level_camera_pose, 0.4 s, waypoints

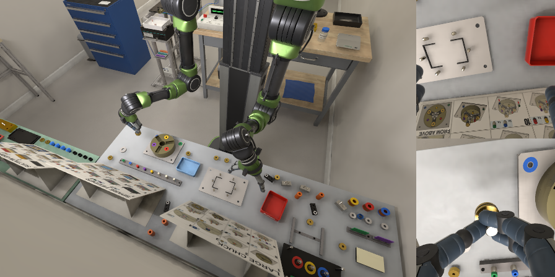R -441 849 680, 0 100 0, 92 0 -40, 0, tips 0 -7 143, 12 1 144, -12 13 146. L 124 763 335, 0 100 0, 79 0 -62, 126, tips 0 75 145, 12 -74 147, -12 -74 147. Base. Camera 1808, -4 81 58, 100 4 0
R390712420500600500592500460000t500500500i500500500m500500500 L531691334500600500579500438126t500500500i500500500m500500500 B500500500

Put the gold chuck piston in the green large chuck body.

R417712408500600500597500477000t500510495i500499500m500483492 Li500499500
